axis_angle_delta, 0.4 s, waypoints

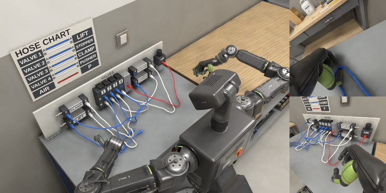R 362 -339 183, -17 65 -74, 97 26 0, 15, tips 17 26 107, 17 68 108, 6 44 74, -10 41 66, -22 39 60. L 350 392 -5, 10 2 -99, 18 -98 0, 8, tips 17 -30 106, 18 -64 107, 6 -43 74, -10 -40 66, -22 -39 60. Base. Camera -284 616 1147, 55 -46 -70, -67 -74 -4

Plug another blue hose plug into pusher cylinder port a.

right position: 0.0 0.0 0.0; gripper: 1.5; thumb: 0.0 0.0 0.0; index: -0.1 0.0 0.0; middle: 0.0 0.0 0.0; ring: 0.0 -0.1 0.0; little: 0.0 0.0 0.0
left position: 0.0 0.0 -0.1; rotation: -0.85 0.50 0.17 0.1; gripper: 0.1; thumb: 0.0 -0.5 0.0; index: 0.1 0.6 0.0; middle: -0.1 0.0 0.0; ring: 0.0 0.0 0.0; little: 0.0 0.0 0.0
base: 0.0 0.0 0.0
